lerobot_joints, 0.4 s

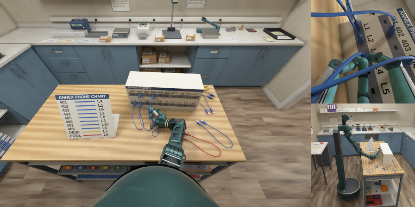R joints 21 29 42 67 -82 -59, 633 35 60, 76 64 8, 40 -56 73, 9, tips 0 -8 152, 16 9 154, 10 -6 134. Torso joints 759. Base. Head 0 50. Camera 106 0 749, 64 0 -77, 0 -100 0
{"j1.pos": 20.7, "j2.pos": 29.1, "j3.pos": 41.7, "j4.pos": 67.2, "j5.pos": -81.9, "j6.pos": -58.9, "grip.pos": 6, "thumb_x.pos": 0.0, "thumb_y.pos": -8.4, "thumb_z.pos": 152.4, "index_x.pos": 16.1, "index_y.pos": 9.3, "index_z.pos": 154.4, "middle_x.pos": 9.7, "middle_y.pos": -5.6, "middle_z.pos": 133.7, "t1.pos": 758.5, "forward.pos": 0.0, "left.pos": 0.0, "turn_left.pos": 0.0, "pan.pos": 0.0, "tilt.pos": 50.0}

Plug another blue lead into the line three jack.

{"j1.pos": 18.4, "j2.pos": 29.8, "j3.pos": 40.3, "j4.pos": 67.9, "j5.pos": -79.5, "j6.pos": -58.9, "grip.pos": 0, "thumb_x.pos": 0.0, "thumb_y.pos": 1.0, "thumb_z.pos": 147.5, "index_x.pos": 3.6, "index_y.pos": 2.2, "index_z.pos": 148.4, "middle_x.pos": 10.3, "middle_y.pos": -5.8, "middle_z.pos": 133.1, "t1.pos": 758.5, "forward.pos": 0.0, "left.pos": 0.0, "turn_left.pos": 0.0, "pan.pos": 0.0, "tilt.pos": 50.0}
